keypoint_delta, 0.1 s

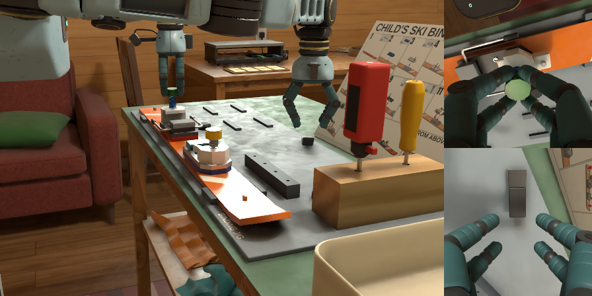R 183 246 974, 0 100 0, 99 0 -12, 38, tips 19 -27 131, 19 27 131, -19 27 131, -19 -27 131. L -115 204 1097, 0 100 1, -9 -1 100, 4, tips 19 8 132, 19 -12 131, -19 -9 131, -19 11 131. Base. Camera 1140, 0 30 95, 100 0 0

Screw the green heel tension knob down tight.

R500500500i500500500m500500500r500501500 L501500500512499493487499508t500485493i500522489m500520488r500480489 B500500500
